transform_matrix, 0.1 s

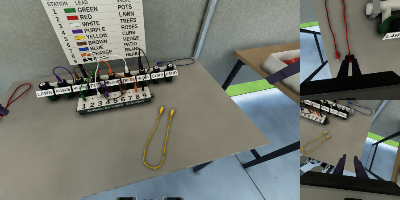R 426 -367 268, 31 15 -94, 43 -90 0, 32. L 444 641 57, 1 0 -100, 25 -97 0, 12. Base. Head 0 50. Camera 147 0 494, 64 0 -76, 0 -100 0
right matrix: 0.848 0.431 0.309 0.426 0.404 -0.902 0.150 -0.367 0.344 -0.003 -0.939 0.268; gripper: 0.032
left matrix: 0.968 0.253 0.005 0.444 0.253 -0.968 0.003 0.641 0.006 -0.001 -1.000 0.057; gripper: 0.012
base: 0.000 0.000 0.000
head: 0.002 0.870

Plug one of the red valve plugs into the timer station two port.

right matrix: 0.848 0.431 0.309 0.426 0.404 -0.902 0.150 -0.367 0.344 -0.002 -0.939 0.268
left matrix: 0.943 0.333 0.000 0.434 0.333 -0.943 -0.001 0.598 -0.001 0.001 -1.000 0.071; gripper: 0.000
head: 0.005 0.868
